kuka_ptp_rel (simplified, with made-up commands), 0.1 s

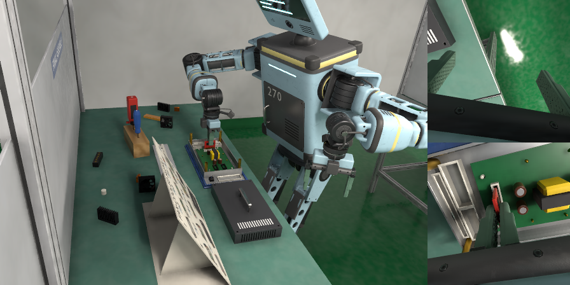R joints 87 42 -97 125 72 -83 96, 333 -153 67, -1 0 -100, 21 98 0, 6. L joints 109 102 -96 133 89 -91 79, 262 451 184, 1 1 -100, -74 68 0, 110. Torso joints 500. Base. Camera 1036 1076 806, -45 -76 -46, -88 48 6

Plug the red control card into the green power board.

R: PTP_REL {A1 -0.13, A2 -0.02, A3 -0.07, A4 -0.10, A5 -0.16, A6 0.10, A7 -0.05}
R: GRIP(0.0)
